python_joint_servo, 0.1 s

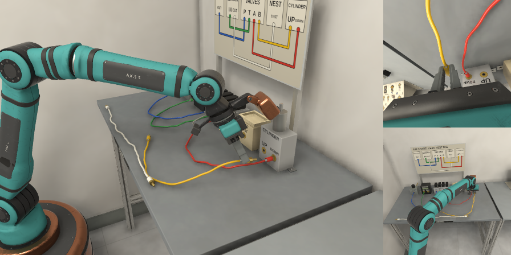R joints 38 18 82 -4 53 -19, 744 -555 85, 32 -33 -89, 34 91 -22, 13. Camera 309 -1165 558, 37 81 -45, 90 -43 -4
arm.servo_j([0.667, 0.311, 1.423, -0.078, 0.925, -0.326])
arm.gripper.move(0.013)

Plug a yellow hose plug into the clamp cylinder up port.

arm.servo_j([0.602, 0.307, 1.439, -0.048, 0.900, -0.445])
arm.gripper.move(0.000)
